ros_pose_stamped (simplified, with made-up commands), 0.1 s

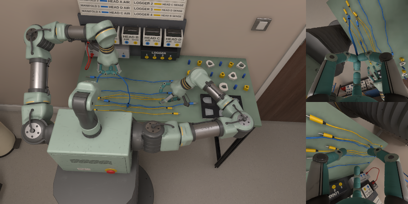R 353 -278 989, 0 59 -81, 0 81 59, 59, tips 0 -37 147, 32 19 147, -32 19 146. L 355 -17 1169, 0 1 -100, 100 1 0, 1, tips 0 11 133, 5 -4 133, -7 -4 132. Base. Camera -339 -192 2035, 53 -2 -85, 3 -100 5
right_pose: {position: {x: 0.3526, y: -0.2785, z: 0.9889}, orientation: {x: -0.001, y: 0.951, z: 0.309, w: 0.001}}
right_gripper: {position: 0.0589}
right_thumb: {thumb_x: 0.0000, thumb_y: -0.0375, thumb_z: 0.1467}
right_index: {index_x: 0.0322, index_y: 0.0190, index_z: 0.1467}
right_middle: {middle_x: -0.0324, middle_y: 0.0188, middle_z: 0.1465}
left_pose: {position: {x: 0.3545, y: -0.0171, z: 1.1695}, orientation: {x: -0.704, y: -0.710, z: -0.002, w: 0.002}}
left_gripper: {position: 0.0008}
left_thumb: {thumb_x: 0.0000, thumb_y: 0.0110, thumb_z: 0.1334}
left_index: {index_x: 0.0050, index_y: -0.0037, index_z: 0.1331}
left_middle: {middle_x: -0.0069, middle_y: -0.0039, middle_z: 0.1320}
base: {forward: 0.0000, left: 0.0000, turn_left: 0.000}

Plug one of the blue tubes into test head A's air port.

right_pose: {position: {x: 0.3552, y: -0.2462, z: 0.9626}, orientation: {x: -0.001, y: 0.927, z: 0.375, w: 0.001}}
right_gripper: {position: 0.0588}
right_thumb: {thumb_x: 0.0000, thumb_y: -0.0376, thumb_z: 0.1467}
right_index: {index_x: 0.0322, index_y: 0.0191, index_z: 0.1466}
right_middle: {middle_x: -0.0325, middle_y: 0.0189, middle_z: 0.1464}
left_pose: {position: {x: 0.3545, y: -0.0373, z: 1.1643}, orientation: {x: -0.705, y: -0.710, z: -0.002, w: 0.003}}
left_gripper: {position: 0.0000}
left_thumb: {thumb_x: 0.0000, thumb_y: 0.0069, thumb_z: 0.1304}
left_index: {index_x: 0.0000, index_y: 0.0000, index_z: 0.1293}
left_middle: {middle_x: -0.0033, middle_y: -0.0016, middle_z: 0.1299}
base: {forward: -0.0001, left: 0.0000, turn_left: 0.000}
